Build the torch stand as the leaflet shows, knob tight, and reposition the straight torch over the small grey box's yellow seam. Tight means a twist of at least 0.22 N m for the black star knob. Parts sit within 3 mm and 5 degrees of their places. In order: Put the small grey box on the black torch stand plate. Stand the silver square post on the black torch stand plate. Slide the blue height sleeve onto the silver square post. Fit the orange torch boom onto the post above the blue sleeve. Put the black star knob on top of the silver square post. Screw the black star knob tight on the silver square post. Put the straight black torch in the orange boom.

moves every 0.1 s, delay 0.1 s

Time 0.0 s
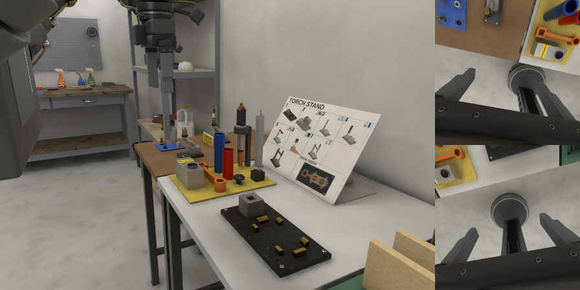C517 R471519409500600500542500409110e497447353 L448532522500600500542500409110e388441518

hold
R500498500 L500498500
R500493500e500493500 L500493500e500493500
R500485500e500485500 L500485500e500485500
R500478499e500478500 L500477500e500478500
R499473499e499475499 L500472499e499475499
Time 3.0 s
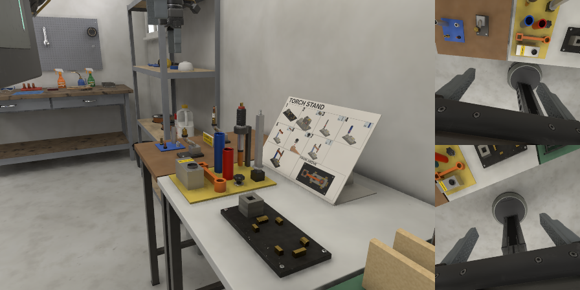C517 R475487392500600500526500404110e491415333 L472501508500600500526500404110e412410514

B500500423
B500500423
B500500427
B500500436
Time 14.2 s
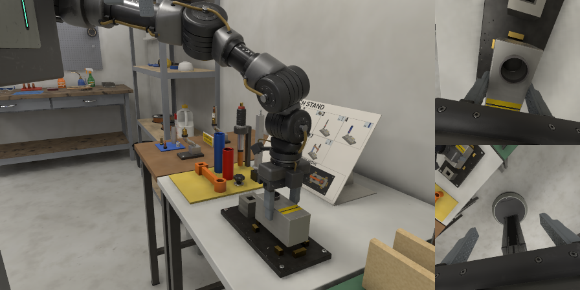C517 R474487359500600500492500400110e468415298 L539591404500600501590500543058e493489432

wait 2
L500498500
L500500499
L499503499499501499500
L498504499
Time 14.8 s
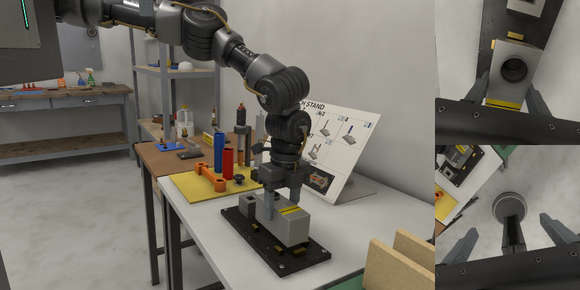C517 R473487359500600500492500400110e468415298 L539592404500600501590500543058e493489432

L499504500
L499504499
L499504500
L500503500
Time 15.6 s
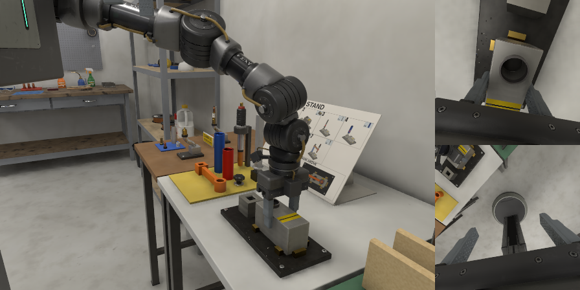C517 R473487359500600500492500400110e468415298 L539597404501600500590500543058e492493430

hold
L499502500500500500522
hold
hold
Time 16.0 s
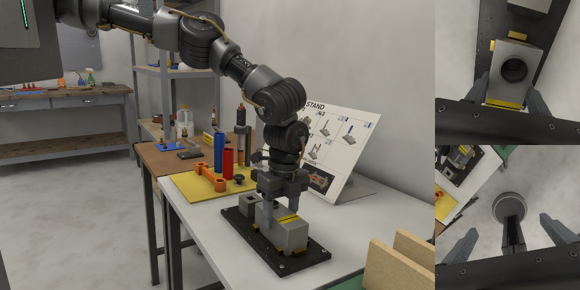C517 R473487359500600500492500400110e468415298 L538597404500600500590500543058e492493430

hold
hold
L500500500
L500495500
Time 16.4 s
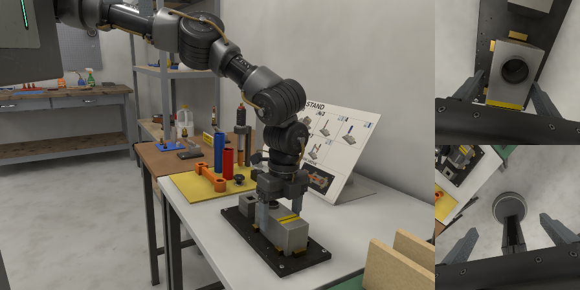C517 R473487359500600500492500400110e468415298 L538598404501600500590500543080e492494430

L500487500
L501478501
L500471501e506480516
L500466508
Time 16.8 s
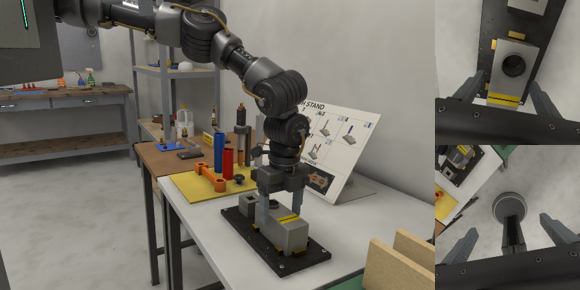C517 R473487359500600500492500400110e468415298 L539590404501600500590499543080e494488434

L499466519
L499466533
L498466543
L499466549500500501464
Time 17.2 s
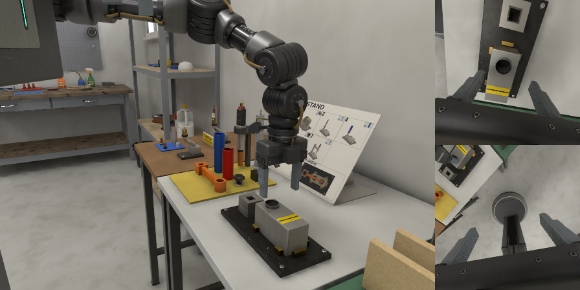C517 R473487359500600500492500400110e468415298 L538576415501600500590499543080e496477450

L499467551
L499468551
L498471551
L498472552
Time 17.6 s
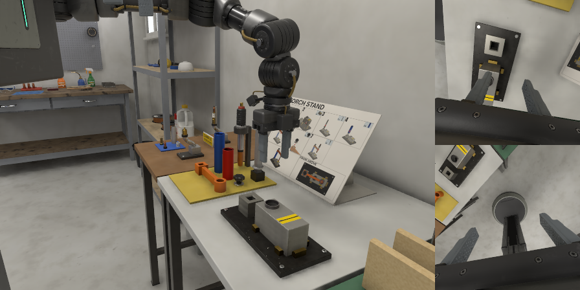C517 R473487359500600500492500400110e468415298 L538564436501600500590500543044e493466469

L499473553
L499474553
L499475555
L498476555
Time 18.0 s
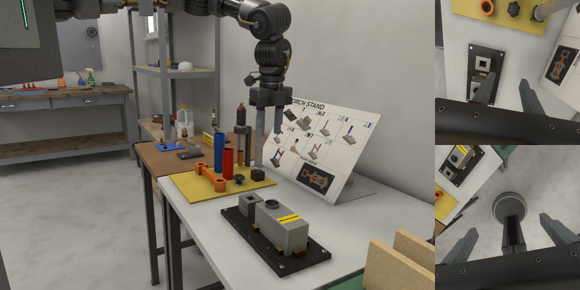C517 R473487359500600500492500400110e468415298 L537553458500600500590500543044e487459484

L499477554
L499479553
L499482553
L499487546
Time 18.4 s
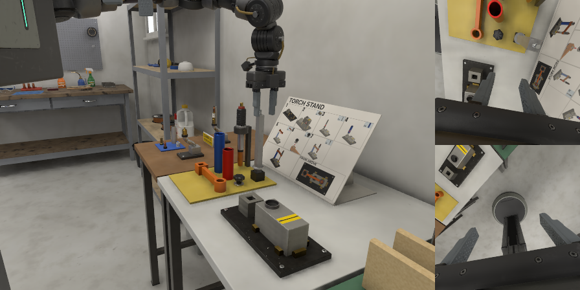C517 R473487359500600500492500400110e468415298 L537545479500600499590500543044e481454494

L499494539
L500503527
L500513516
L500523506
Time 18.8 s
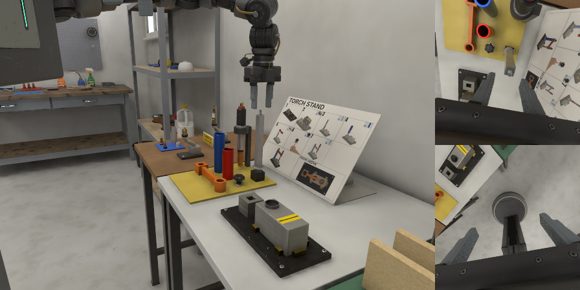C517 R473487359500600500492500400110e468415298 L537545491500600499590500543044e479455497

L500531501
L500534500
L500531500
L500524500
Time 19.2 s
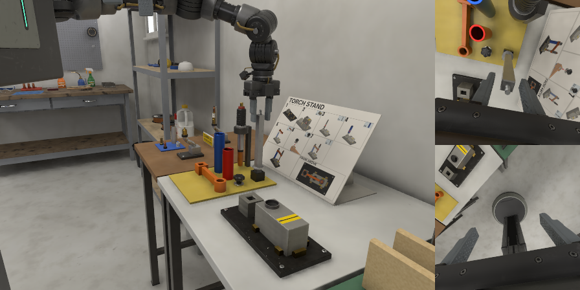C517 R473487359500600500492500400110e468415298 L537558492500600500590500543044e480463496

L500517500
L500510499
L499504499
hold
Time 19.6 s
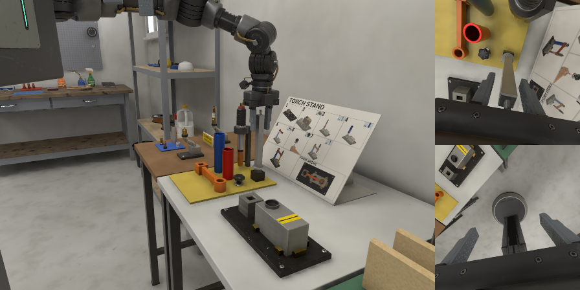C517 R473487359500600500492500400110e468415298 L537563492500600500590500543044e481466496

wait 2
L500500500500500500460
L500500500500500500460
L500500500500500500460
L500499500500500500460
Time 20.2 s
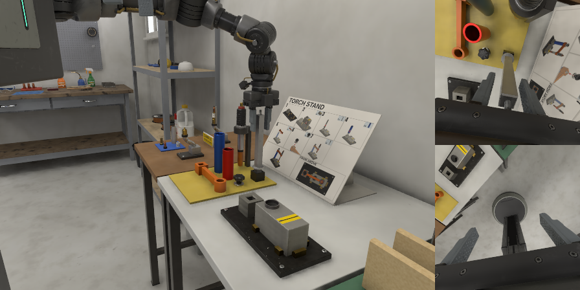C517 R473487359500600500492500400110e468415298 L537563492500600500590500543034e481466496

hold
hold
L500495500
L500488500
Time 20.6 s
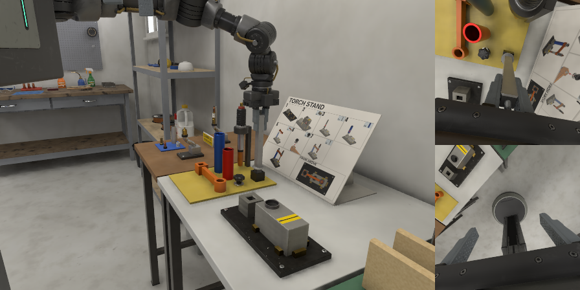C517 R473487359500600500492500400110e468415298 L537563492500600500590500543020e481466496

L500479499
L499472499
L498470495
L497475487
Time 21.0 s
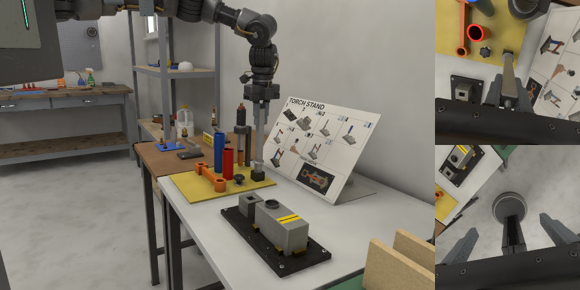C517 R473487359500600500492500400110e468415298 L537554492500600500590500543020e479460497

L494482474
L492485460
L489487449
L488488443
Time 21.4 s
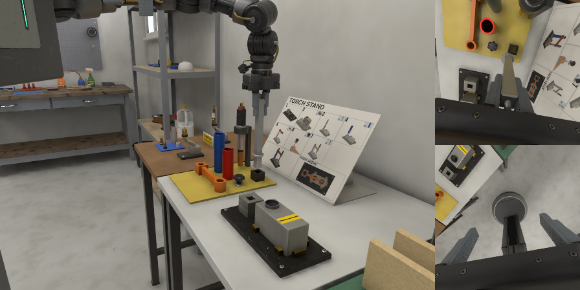C517 R473487359500600500492500400110e468415298 L535547480500600500590500543020e479455496

L487491441
L488493440
L487496441
L488498442
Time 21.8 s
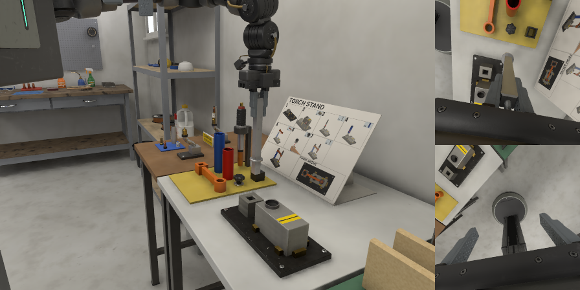C517 R473487359500600500492500400110e468415298 L530544457500600500590500543020e484454489

L489501449
L491503456e512497473
L493506469e508495480
L495507480e506499485
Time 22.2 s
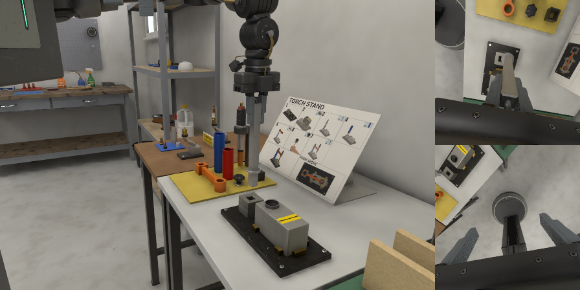C517 R473487359500600500492500400110e468415298 L526545437500600500590500543020e488453479

L497506491e503502493
Le501501498
hold
hold
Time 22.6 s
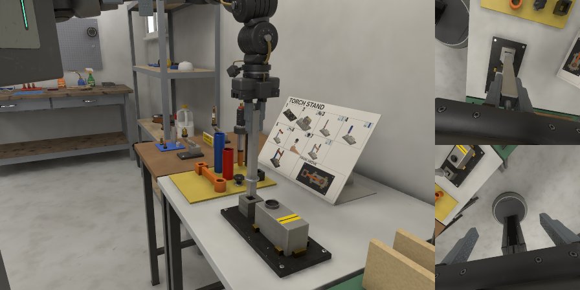C517 R473487359500600500492500400110e468415298 L525548433500600500590500543020e489454477

hold
hold
L499501499
L499504499
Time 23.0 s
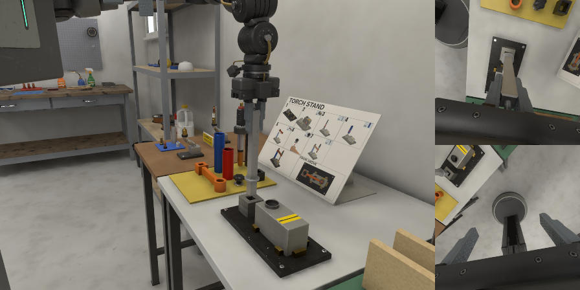C517 R473487359500600500492500400110e468415298 L525548433500600500590500543020e489454477

L499506499
L500505500
L500505500
L500505500
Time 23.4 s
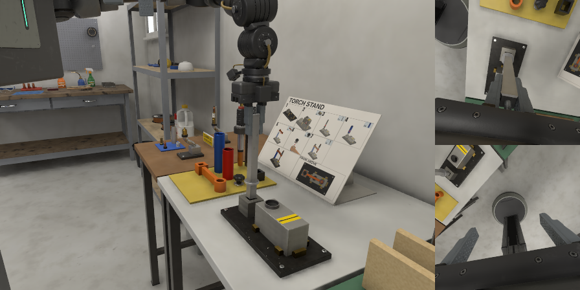C517 R473487359500600500492500400110e468415298 L525550433500600500590500543020e490456477

L499505499
L499505500
L499505500
L500505500
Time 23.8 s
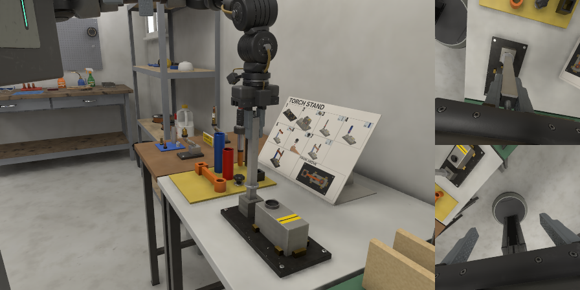C517 R473487359500600500492500400110e468415298 L525553433500600500590500543020e490458477

L500505500
L499505500
L499504500
L499504500
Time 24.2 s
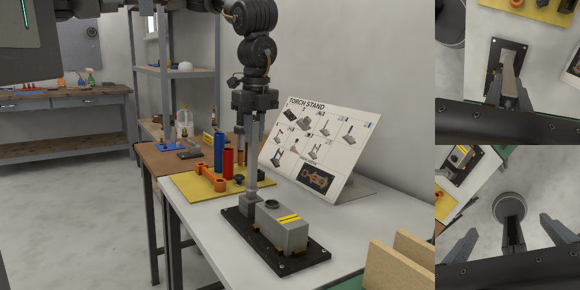C517 R473487359500600500492500400110e468415298 L525555433500600500590500543020e490459477

L500505500
L500505499
L500505499
L499505500
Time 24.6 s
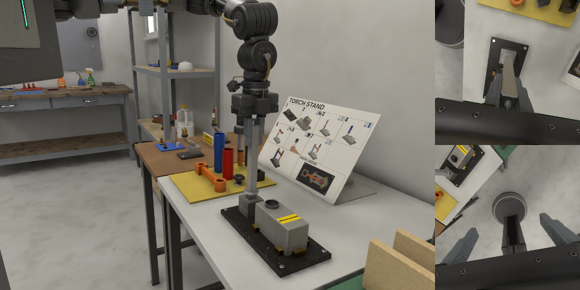C517 R473487359500600500492500400110e468415298 L525557433500600500590500543020e490460476

L499505500
L500504500
L500505500
L499505500
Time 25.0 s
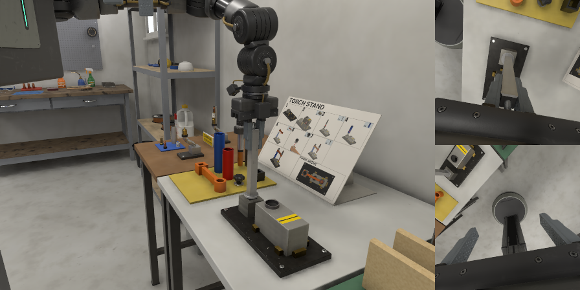C517 R473487359500600500492500400110e468415298 L525560433500600500590500543020e491462476

L499505500
L500503500
hold
L500503500
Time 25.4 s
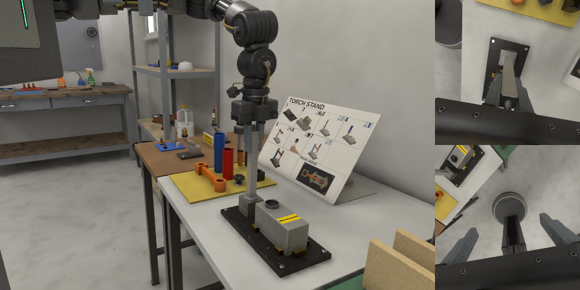C517 R473487359500600500492500400110e468415298 L525561433500600500590500543020e491463476

hold
L501500500
L500500500
hold
hold
